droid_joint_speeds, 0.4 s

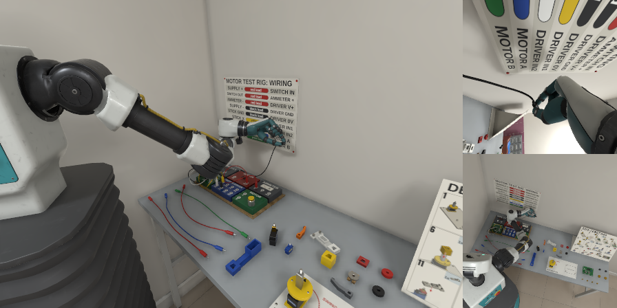R joints 4 48 70 -36 -104 48, 223 -714 267, -80 -44 -42, 24 -86 45, 0, tips 15 35 124, 17 56 126, 6 45 64, -10 42 58, -22 41 52. Torso joints 452. Base. Camera -518 -383 580, 90 -17 -41, -21 -97 -7

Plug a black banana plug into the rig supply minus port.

[0.14, 0.07, 0.27, -0.49, -0.11, -0.23, 1.00, 0.000, 0.000, 0.000, 0.000, 0.000, 0.000, 0.000, 0.000, 0.000, 0.000, 0.000, 0.000, 0.000, 0.000, 0.000, 0.000, 0.000, 0.000, 0.000]
